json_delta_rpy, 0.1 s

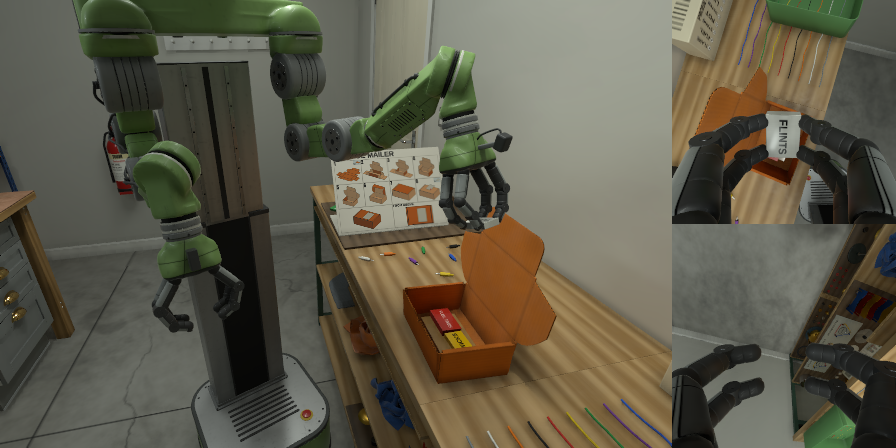R 477 -201 1060, 26 0 -97, 0 100 0, 39, tips 19 -28 131, 18 28 131, -18 28 131, -18 -28 130. L 645 251 1195, 37 3 -93, -8 -99 -7, 28, tips 18 21 145, 18 -23 145, -18 -23 145, -18 21 145. Base. Camera 1016 -278 1464, -77 48 -42, 54 84 -2

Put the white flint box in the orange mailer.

{"left": {"position": {"x": -3.3, "y": 1.7, "z": -22.7}, "rotation": {"roll": 0.2, "pitch": 2.3, "yaw": -1.9}, "grip": 0.10}}
